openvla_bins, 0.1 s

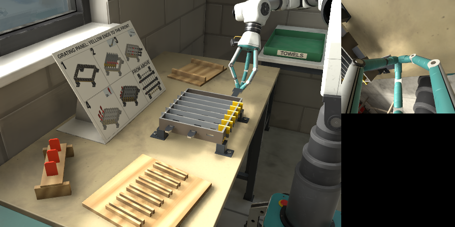R 257 -96 1207, -21 98 3, 97 20 17, 0, tips 0 -4 199, 4 2 200, -3 2 199. Base. Camera 569, 0 -87 -49

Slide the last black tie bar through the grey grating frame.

128 129 126 128 128 128 47 128 128 128 128 128 128 128 128 128 128 128 128
